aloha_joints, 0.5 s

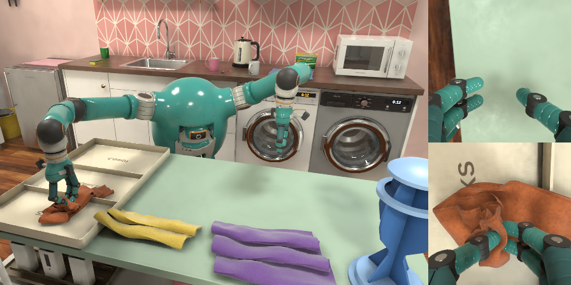R joints 119 86 -78 63 -81 96 36, 594 -495 841, 0 0 -100, -85 53 0, 0, tips 0 -8 142, 12 9 145, -12 8 145. L joints 154 66 -104 78 -60 96 10, 577 218 954, -3 1 -100, 86 -50 -3, 38, tips 0 28 145, 12 -27 147, -12 -27 147. Torso joints 277. Base. Camera 1489 -248 1408, -89 22 -41, 24 97 1
[2.694, 1.159, -1.820, 1.365, -1.048, 1.681, 0.173, 0.30, 0.000, 0.028, 0.145, 0.012, -0.027, 0.147, -0.012, -0.027, 0.147, 2.082, 1.500, -1.370, 1.094, -1.407, 1.672, 0.635, 0.00, 0.000, -0.008, 0.142, 0.012, 0.009, 0.145, -0.012, 0.008, 0.145, 0.277, 0.000, 0.000, 0.000]

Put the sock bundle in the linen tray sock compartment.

[2.694, 1.159, -1.820, 1.365, -1.048, 1.681, 0.173, 0.30, 0.000, 0.028, 0.145, 0.012, -0.027, 0.147, -0.012, -0.027, 0.147, 2.076, 1.522, -1.366, 1.139, -1.401, 1.667, 0.659, 0.08, 0.000, -0.017, 0.144, 0.012, 0.016, 0.146, -0.012, 0.016, 0.146, 0.277, 0.000, 0.000, 0.000]
